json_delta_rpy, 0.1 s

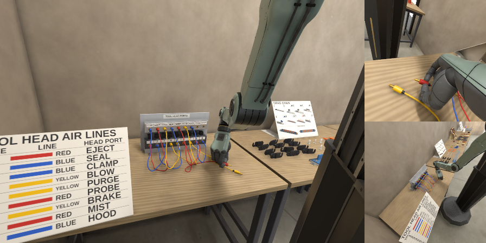R 210 -332 38, -16 1 -99, 11 99 -1, 1, tips 22 41 128, 25 68 130, 8 54 76, -13 51 68. Base. Camera 103 386 491, 41 -85 -32, -89 -45 6

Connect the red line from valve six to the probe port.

{"arm": {"position": {"x": -0.6, "y": -0.7, "z": 1.9}, "rotation": {"roll": 0.0, "pitch": 0.0, "yaw": -2.5}, "grip": 0.00}}
